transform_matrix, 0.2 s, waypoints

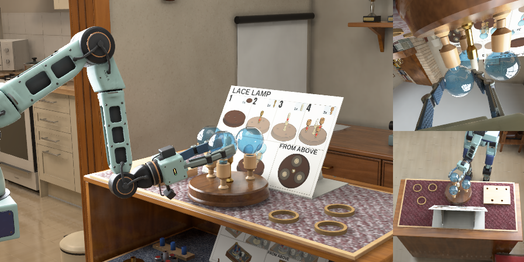R 651 -47 168, 96 -14 24, 15 99 0, 76. Camera -153 -1380 546, 47 86 -21, 87 -48 -2
matrix: 0.241 0.148 0.959 0.651 -0.032 0.989 -0.144 -0.047 -0.970 0.004 0.243 0.168; gripper: 0.076

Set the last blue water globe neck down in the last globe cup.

matrix: 0.242 0.148 0.959 0.651 -0.032 0.989 -0.144 -0.047 -0.970 0.004 0.244 0.163; gripper: 0.063
